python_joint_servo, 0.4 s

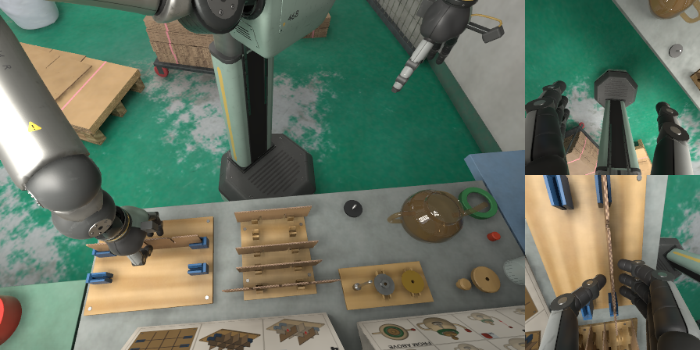R joints 24 122 -60 114 -54 18 -46, 220 -606 87, -8 5 -100, -77 63 10, 17, tips 0 -18 145, 23 17 146, 0 17 147, -23 17 147. L joints 128 25 -101 121 -76 33 -83, 405 67 270, 0 0 -100, 0 -100 0, 126, tips 0 76 145, 23 -74 147, 0 -74 147, -23 -74 147. Torso joints 693. Base. Camera 520 -529 673, -35 34 -87, 70 71 -1
right.servo_j([0.413, 2.134, -1.042, 1.991, -0.944, 0.317, -0.794])
right.gripper.move(0.017)
right.move_thumb(0.000, -0.018, 0.145)
right.move_index(0.023, 0.017, 0.146)
right.move_middle(0.000, 0.017, 0.147)
right.move_ring(-0.023, 0.017, 0.147)
left.servo_j([2.243, 0.428, -1.761, 2.106, -1.333, 0.572, -1.452])
left.gripper.move(0.126)
left.move_thumb(0.000, 0.076, 0.145)
left.move_index(0.023, -0.074, 0.147)
left.move_middle(0.000, -0.074, 0.147)
left.move_ring(-0.023, -0.074, 0.147)
torso.move(0.693)
base.move(0.000, 0.000, 0.000)

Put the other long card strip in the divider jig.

right.servo_j([0.416, 2.142, -1.037, 1.997, -0.949, 0.323, -0.792])
right.gripper.move(0.018)
right.move_middle(0.000, 0.017, 0.146)
right.move_ring(-0.023, 0.017, 0.146)
